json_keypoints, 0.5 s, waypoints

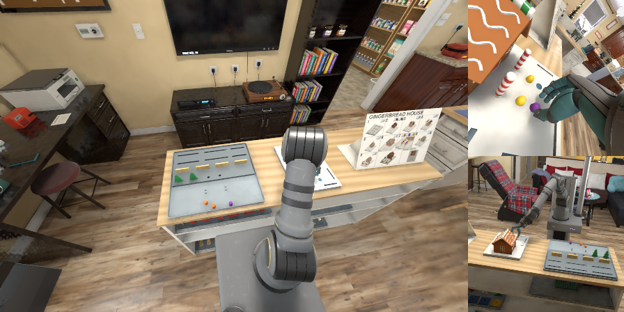R 397 -306 891, 4 -4 -100, -26 -97 3, 23, tips 12 22 105, 21 58 106, 6 57 106. Base. Camera 16 145 1554, 64 -11 -76, -17 -98 0
{"arm": {"points": [392.9, -302.1, 1011.3, 402.7, -285.6, 890.9, 391.6, -327.2, 892.0], "thumb": [12.2, 22.2, 104.8], "index": [20.5, 58.1, 106.0], "middle": [5.5, 57.5, 105.6]}, "base": [0.0, 0.0, 0.000]}

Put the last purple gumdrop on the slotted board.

{"arm": {"points": [392.8, -302.1, 1027.7, 403.0, -283.5, 907.3, 390.8, -329.2, 908.5], "thumb": [12.2, 19.2, 104.8], "index": [20.5, 59.7, 105.0], "middle": [5.5, 58.9, 105.2]}}
